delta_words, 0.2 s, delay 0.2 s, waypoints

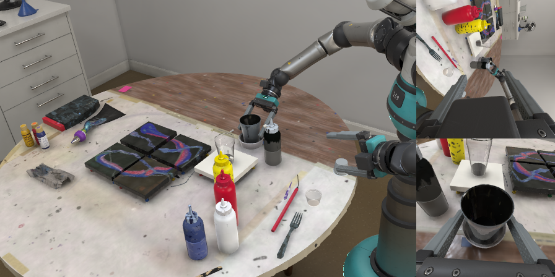R 51 893 1395, -55 54 -64, -76 0 65, 80. L 228 648 881, -49 41 77, -22 -91 34, 72. Camera 1702, -6 55 84, 99 11 0

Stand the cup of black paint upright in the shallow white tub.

R right 20 up 20 away 30 tipaway 0 L right 0
